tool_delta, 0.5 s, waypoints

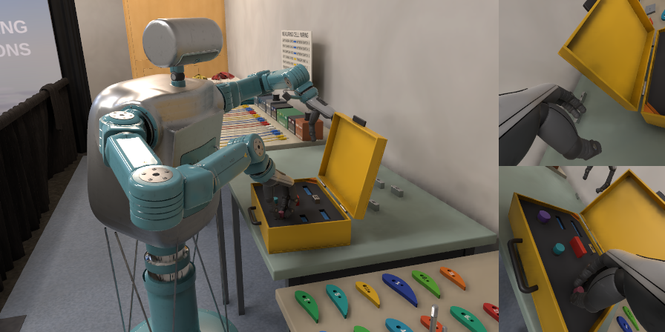R 57 468 979, 2 100 -1, 80 -1 61, 8, tips 15 36 125, 21 60 125, 3 59 125. L 229 374 1326, -2 100 -3, -89 0 45, 55, tips 15 -12 124, 21 -82 125, 4 -82 125. Base. Camera 1347, -1 33 95, 100 5 0

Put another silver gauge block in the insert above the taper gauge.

R498500488500500502507t500496500i500501500m500504500 L494439545497520528503t500502500i500499500m500499500 B500500500
